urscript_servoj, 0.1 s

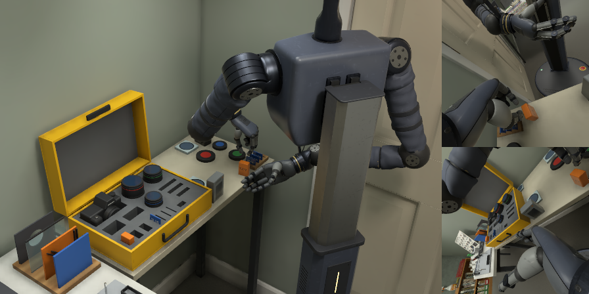R joints -19 20 -44 105 72 -38 27, 174 112 161, -51 86 -9, 78 42 -46, 96, tips 15 -12 123, 21 106 124, 4 106 125, -13 107 122, -28 104 102. L joints 36 10 -48 64 -112 93 79, 442 39 103, -1 1 -100, 72 69 0, 5, tips 15 -32 124, 15 -61 125, 7 -44 74, -10 -41 66, -21 -39 59. Torso joints 879. Base. Camera -1264 837 1290, 79 -32 -53, -36 -93 3
servoj([-0.3249, 0.3443, -0.7712, 1.8353, 1.2604, -0.6612, 0.4683]) # right
rq_move(0) # right
set_thumb([0.015, -0.012, 0.123]) # right
set_index([0.021, 0.106, 0.124]) # right
set_middle([0.004, 0.106, 0.125]) # right
set_ring([-0.013, 0.107, 0.122]) # right
set_little([-0.028, 0.104, 0.102]) # right
servoj([0.6276, 0.1766, -0.8350, 1.1195, -1.9483, 1.6206, 1.3756]) # left
rq_move(241) # left
set_thumb([0.015, -0.032, 0.124]) # left
set_index([0.015, -0.061, 0.125]) # left
set_middle([0.007, -0.044, 0.074]) # left
set_ring([-0.010, -0.041, 0.066]) # left
set_little([-0.021, -0.039, 0.059]) # left
set_torso([0.879])
set_base([0.000, 0.000, 0.0000])

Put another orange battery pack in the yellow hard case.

servoj([0.6266, 0.1764, -0.8343, 1.1159, -1.9483, 1.6175, 1.3730]) # left
rq_move(228) # left
set_thumb([0.015, -0.027, 0.125]) # left
set_index([0.015, -0.066, 0.125]) # left
set_ring([-0.010, -0.041, 0.065]) # left
set_little([-0.022, -0.039, 0.058]) # left
set_base([0.000, 0.000, -0.0003])
